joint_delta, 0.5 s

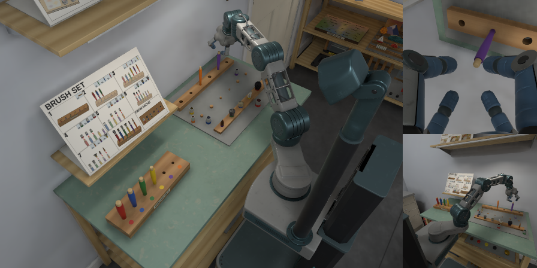R joints 51 -23 43 54 7 51 -89, 705 -452 198, 42 -31 -85, 59 80 0, 55, tips 0 -36 157, 37 0 158, 0 37 158, -37 0 158. Torso joints 593. Base. Camera -86 751 1184, 39 -52 -76, -80 -60 0

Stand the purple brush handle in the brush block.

R488517531468498497498499i500500500m500501500r499500500
